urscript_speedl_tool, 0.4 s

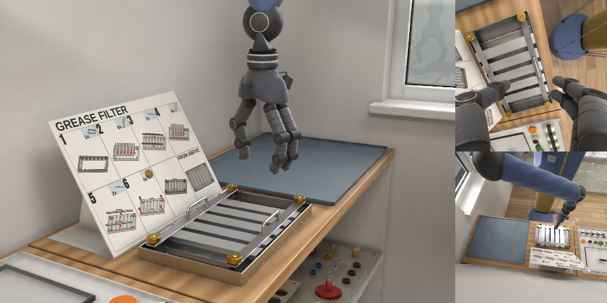R 66 297 995, 0 100 1, 65 1 -76, 80, tips 0 -52 176, 15 50 178, -15 51 178. Base. Camera 488, 0 28 96, 100 1 0

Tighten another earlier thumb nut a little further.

halt
